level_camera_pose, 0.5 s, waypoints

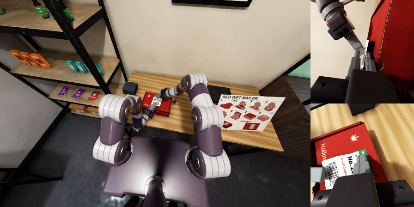R 22 735 537, -65 70 29, 40 0 92, 0. L -4 733 447, 55 0 83, 0 100 0, 13. Base. Camera 828, 0 85 53, 100 0 0
R506684384435570529540500592000 L499683362555500583500600500013 B500500500

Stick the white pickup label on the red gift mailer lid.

R506685384435571528540500592000 L493683363556500583500600500017
